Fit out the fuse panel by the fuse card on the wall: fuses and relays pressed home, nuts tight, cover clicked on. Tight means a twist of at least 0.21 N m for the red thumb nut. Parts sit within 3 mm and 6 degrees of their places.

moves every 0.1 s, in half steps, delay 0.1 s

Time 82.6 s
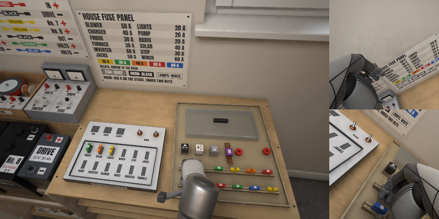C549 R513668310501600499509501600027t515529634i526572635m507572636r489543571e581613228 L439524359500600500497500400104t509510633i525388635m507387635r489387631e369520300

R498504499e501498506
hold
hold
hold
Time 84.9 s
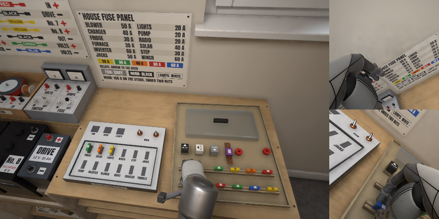C549 R513669310501600499509501600008t516538634i525563635m507560636r489543571e581613229 L439524359500600500497500400104t509510633i525388635m507387635r489387631e369520300

Rt500499500i500496500m500500499
Ri500496500
Rt500505499i500499499m500496499
Rt501513497i499498499m500494498r500500497
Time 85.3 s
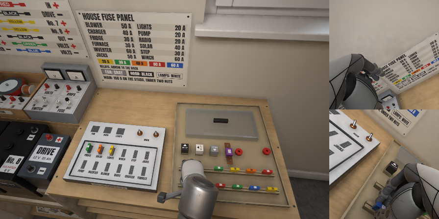C549 R513669310501600499509501600006t516537634i526559636m507560635r489543571e581613229 L439524359500600500497500400104t509510633i525388635m507387635r489387631e369520300

Rt502518494i498496498m499492497
R498496499t502516494i498494497m499492496r500500497
R498494499t501515495i499492497m499491496r500500497
R498488499t501514495m499490496r500500497
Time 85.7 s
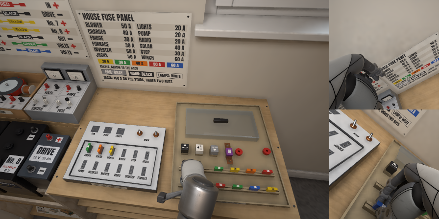C549 R513669310501600499509501600003t517541634i525560635m507559635r489543568e581613229 L439524359500600500497500400104t509510633i525388635m507387635r489387631e369520300

R498478499t501514495r500500497
R496466499500498500500t501515495r500501497
R490454502500494500500t501515495r500501497
R472438511500486500500t501515495r500501497
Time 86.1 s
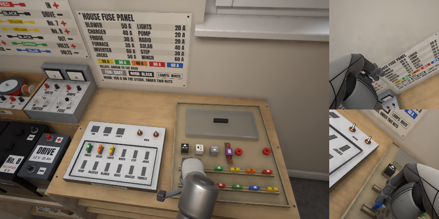C549 R513665310501600499508501600002t517540634i526560635m506558636r489544565e581612230 L439524359500600500497500400104t509510633i525388635m507387635r489387631e369520300

R452432521500478500500t501515495m500492496r500501497
R449452525500472500500t501515495e492476558
R453480524500470500500t501515495r500501499
R457494519500468500500t501515495r500502499
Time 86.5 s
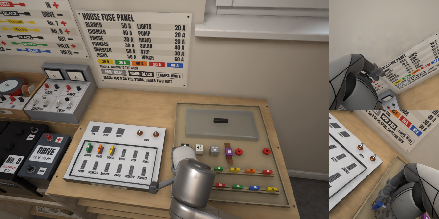C549 R505653314501600499493501600002t517540634i526559635m506558636r489545561e581608239 L439524359500600500497500400104t509510633i525388635m507387635r489387631e369520300

R457496517500466502500t501515495
R457496519500466502500t501515495
R458496521500464502500t501515495
R458498523500464500500t501515495
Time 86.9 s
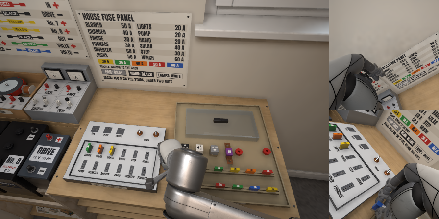C549 R496653319501600500470501595002t517540634i526559635m506558636r489547560e579605246 L439524359500600500497500400104t509510633i525388635m507387635r489387631e369520300

R458500521500462500500t501515495
R457498519500462502500t501515495
R457496519500462502500t501515495e489468546
R459496519500462502500t501515495
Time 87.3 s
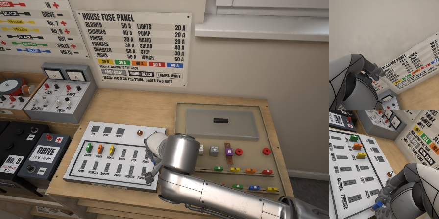C549 R487653323501600500445501583002t517540634i526559635m506558636r489547560e577600255 L439524359500600500497500400104t509510633i525388635m507387635r489387631e369520300

R459498519500460502500t501515495i498494498m500491495
R459498519500462502500t501515495
R459496519500462500500t501515495
R461496518500464500500t501515495
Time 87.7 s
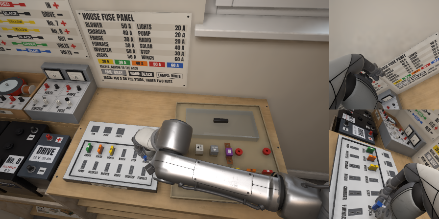C549 R479653328501600500423501564002t517540634i525560635m508558635r489547560e573593265 L439524359500600500497500400104t509510633i525388635m507387635r489387631e369520300

R461498518500466502500t501515495
R459498519500468502500t501515495
R459498519500470500500t501515495
R461496518500472500500t501515495
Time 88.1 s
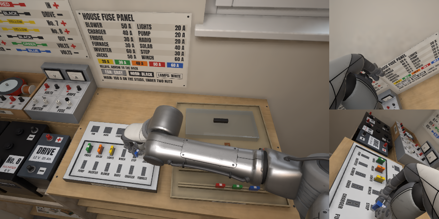C549 R470653332501600501409500542002t517540634i525560635m508558635r489547560e567587275 L439524359500600500497500400104t509510633i525388635m507387635r489387631e369520300

R461496518500474500500t501515495
R459500517500476502500t501515495
R459506517499480504500t501515495
R461516516500482508500t501515495
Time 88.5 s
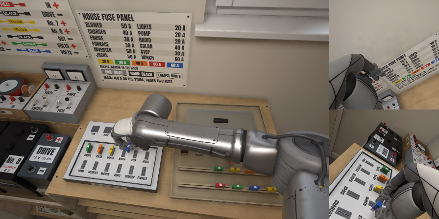C549 R462653336500600501403500524002t517540634i525560635m508558635r489547560e558582283 L439524359500600500497500400104t509510633i525388635m507387635r489387631e369520300

R466524513501484510500t501515495
R479524507t500515495
R492522502499498502500t500515495
R500518498t500515495m498491495
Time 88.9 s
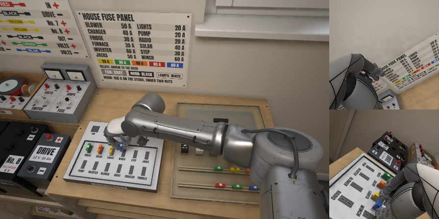C549 R455657339495600500401495513002t517540634i525560635m508558635r489547560e550585287 L439524359500600500497500400104t509510633i525388635m507387635r489387631e369520300

R501514498t500515495
R500510498502500500500t500515495
Rt500515495
R500500498t500515495
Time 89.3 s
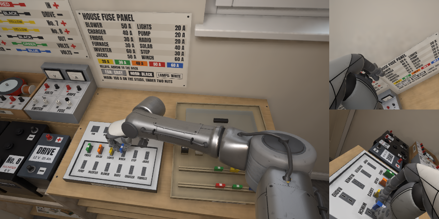C549 R455661340494600499401494513002t517540634i525560635m506558635r489547560e549587286 L439524359500600500497500400104t509510633i525388635m507387635r489387631e369520300

Rt500515495
Rt500515495
Rt500515495
R499498496t500515495
R499500494502494500500t500515495
R500502494502486500500t500515495e488494509
